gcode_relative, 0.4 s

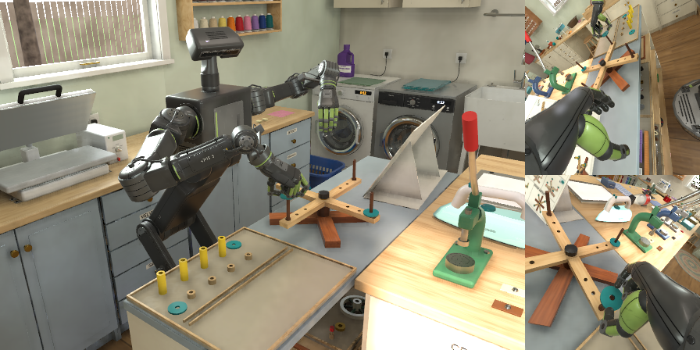R 472 -211 137, -10 22 -97, 91 42 0, 23, tips 17 20 106, 17 73 107, 6 45 64, -10 42 58, -21 41 52. L 317 290 205, -1 0 -100, -46 89 0, 72, tips 15 -3 124, 21 -90 125, 4 -90 126, -12 -91 121, -28 -93 108. Base. Camera 1088 -1209 663, -54 76 -36, 82 57 -2

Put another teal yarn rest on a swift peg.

T1 G91 G1 X1.4 Y0.4 Z4.2 A0.0 B0.0 C0.0 S8.3
T2 G91 G1 X0.0 Y0.0 Z0.0 A0.0 B0.0 C0.0 S71.9
